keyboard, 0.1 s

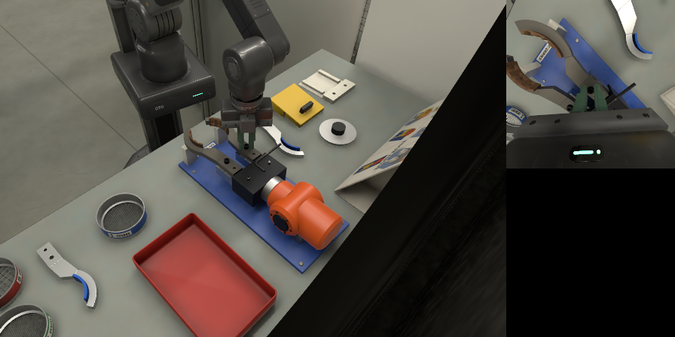R -5 623 612, 0 100 0, 100 0 9, 12. Base. Camera 723, 1 76 65, 100 -2 0

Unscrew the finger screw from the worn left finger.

> q11 x3
